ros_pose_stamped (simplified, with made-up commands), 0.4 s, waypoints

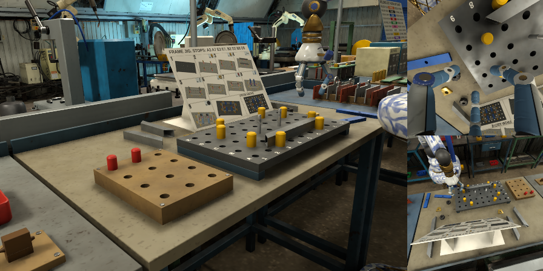R 419 147 126, 0 0 -100, 85 52 0, 64, tips 0 -41 147, 34 20 146, -35 21 146. Base. Camera -87 1107 298, 69 -66 -29, -70 -72 -2
pose: {position: {x: 0.4186, y: 0.1472, z: 0.1264}, orientation: {x: -0.488, y: -0.873, z: 0.000, w: 0.001}}
gripper: {position: 0.0644}
thumb: {thumb_x: 0.0000, thumb_y: -0.0406, thumb_z: 0.1466}
index: {index_x: 0.0343, index_y: 0.0202, index_z: 0.1461}
middle: {middle_x: -0.0345, middle_y: 0.0206, middle_z: 0.1463}
base: {forward: 0.0000, left: 0.0000, turn_left: 0.000}

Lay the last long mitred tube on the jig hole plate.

pose: {position: {x: 0.4843, y: 0.0298, z: 0.1210}, orientation: {x: -0.256, y: -0.967, z: 0.000, w: 0.002}}
gripper: {position: 0.0648}
thumb: {thumb_x: 0.0000, thumb_y: -0.0405, thumb_z: 0.1466}
index: {index_x: 0.0347, index_y: 0.0210, index_z: 0.1457}
middle: {middle_x: -0.0344, middle_y: 0.0208, middle_z: 0.1466}
base: {forward: 0.0000, left: -0.0001, turn_left: 0.000}
